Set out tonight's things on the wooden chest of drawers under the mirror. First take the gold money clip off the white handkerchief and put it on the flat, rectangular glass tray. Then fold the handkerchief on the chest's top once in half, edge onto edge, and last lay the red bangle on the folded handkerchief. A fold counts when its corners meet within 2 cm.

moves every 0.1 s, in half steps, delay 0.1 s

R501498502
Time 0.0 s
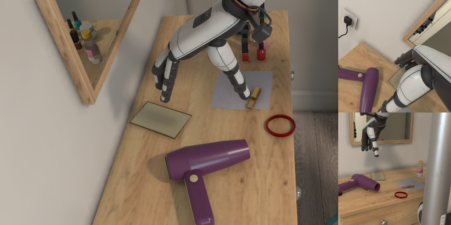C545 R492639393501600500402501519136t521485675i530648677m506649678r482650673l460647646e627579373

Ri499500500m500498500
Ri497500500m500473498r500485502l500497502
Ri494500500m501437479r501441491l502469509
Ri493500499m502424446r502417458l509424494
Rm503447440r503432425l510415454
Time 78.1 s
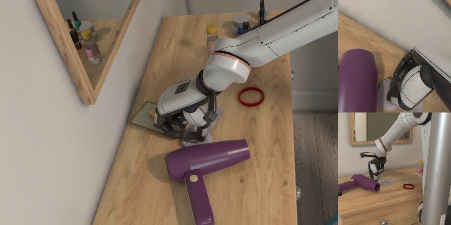C545 R475693412500600500407500538005t524547655i525586656m509561603r486557591l470556581e597582381

Rm500500502r500500502
hold
Rl501500502
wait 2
R499480498500498500500
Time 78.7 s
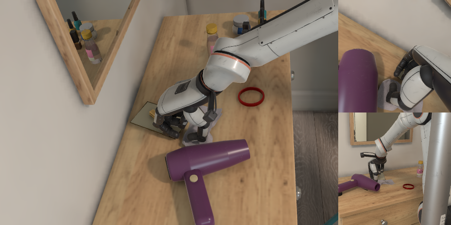C545 R475693412500600500407500538008t525545655i525588657m509561605r486557594l470556584e597582381

R501464502500496500500
R520462522500494500500
R543472548500492500500
R559484565500494500500
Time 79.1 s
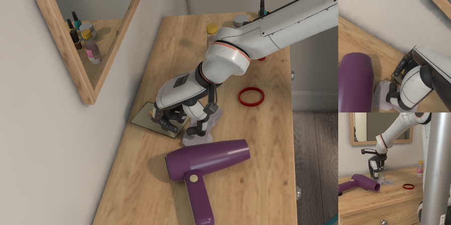C545 R476688414500600500406500535008t525545655i525588657m509561605r486557594l470556585e600581381

R568496574500496500500
R566504571499496498500
R557502562499496498500
R541502546
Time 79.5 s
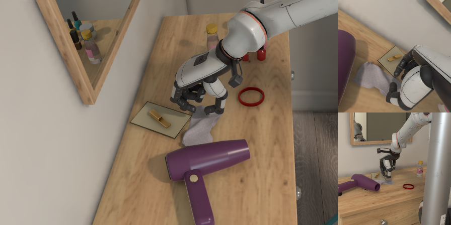C545 R489686428499600500405499531008t525545655i525588657m509561605r486557594l470556585e607580382

R528502529502498499500
R514500512
R505498503
hold
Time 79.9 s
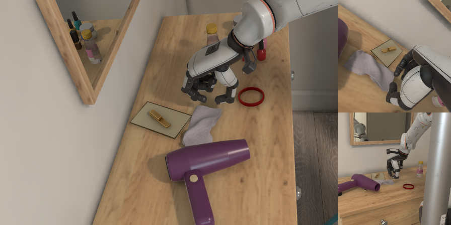C545 R495686435499600500404499530008t525545655i525588657m509561605r486557594l470556585e609580382

hold
R502500499500506500500t500497500i500503500
R503500498500512500500t500495500i499505500
R505500496500518500500
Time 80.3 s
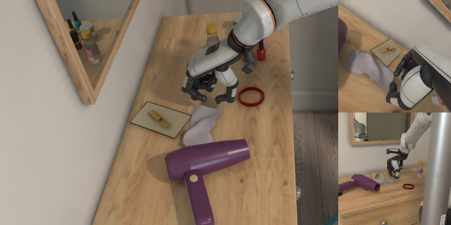C545 R495687436500600500405500531008t525545655i525588657m509561605r486557594l470556585e610580382

R505502496500526500500
R506504498500530500500
R505504496502532499500
R505502496502532499500
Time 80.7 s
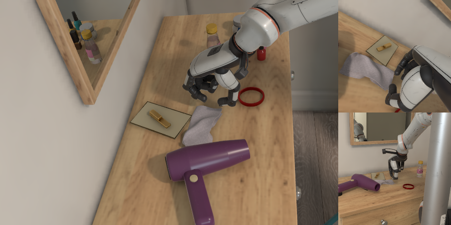C545 R496687435500600499412500548015t525541655i524593657m509561606r486557594l470556585e611579380

R505502496502534499500
R508502497502534499500
R508502497502534499500
R505502496500534500500
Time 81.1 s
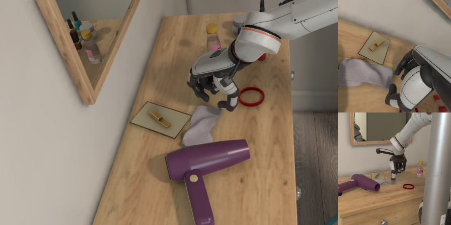C545 R497688434500600500427500569015t525541655i524593657m509561606r486557594l470556585e611579379

R505504496500534500500
R506504498502534499500
R506504498502534499500
R505504496502536499500
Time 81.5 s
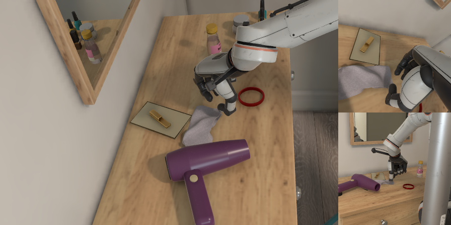C545 R498689434499600500448500585015t525541655i524593657m509561606r486557594l470556585e609580379

R506504495500534497500
R508504497500534497500
R506504498499534498500
R506504495499534498500
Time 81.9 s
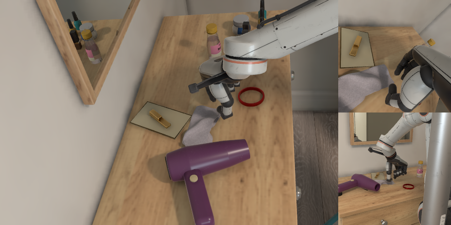C545 R499690433499600500472499596015t525541655i524593657m509561606r486557594l470556585e604580379

R506504495499534498500
R508504497499534498500
R506506498500534497500
R505504496502530499500
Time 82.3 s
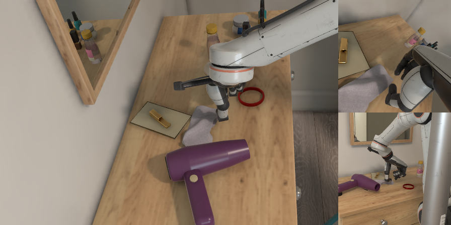C545 R500690433499600500498500600015t525541655i524593657m509561606r486557594l470556585e598582379

R505504496499526498500
R504502499499520498500
R503502500499512498500
hold
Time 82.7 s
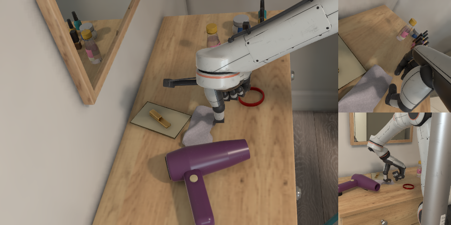C545 R501691432500600500519500598015t525541655i524593657m509561605r486557594l470556585e592584380

R502498499500502500500
hold
hold
R508504504500496500500
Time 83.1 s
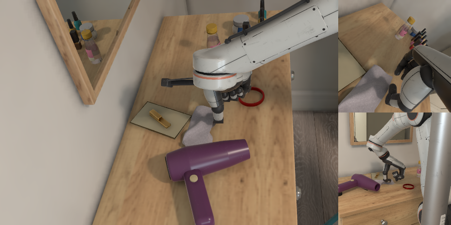C545 R501691432500600500521500598015t525541655i524593657m509561606r486557594l470556585e591584380

R514508504500494500500
R515510503
R511512504500496500500
R502512503
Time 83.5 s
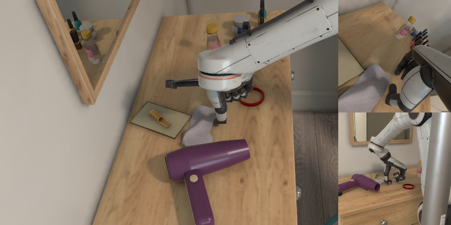C545 R503693433500600500519500598015t525541655i524593657m509561605r486557594l470556585e593584380

R497510502
R490506503
R488502504
R492500503
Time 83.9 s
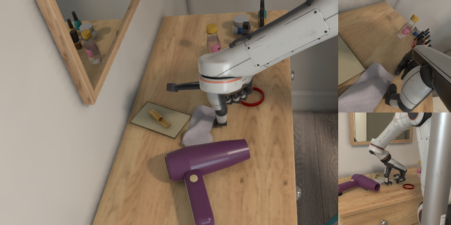C545 R502696433500600500517500598015t525541655i524593657m509561606r486557594l470556585e591584381

R498498501
hold
hold
hold
R502502499
